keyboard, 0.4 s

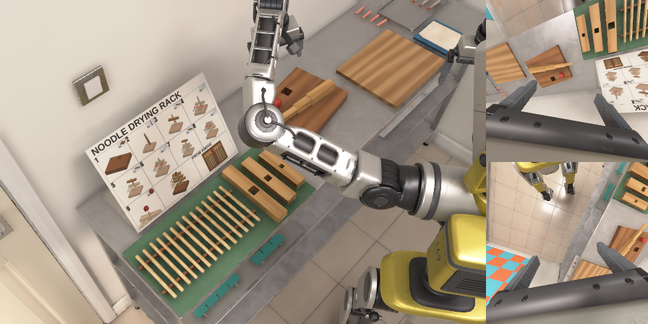R 546 809 829, 0 100 0, -99 0 17, 110. L 91 845 955, 11 97 21, -95 16 -26, 110. Base. Camera 1253, 0 81 59, 100 0 0

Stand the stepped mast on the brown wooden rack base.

L> a54 f36 w10 i6 q23 l12
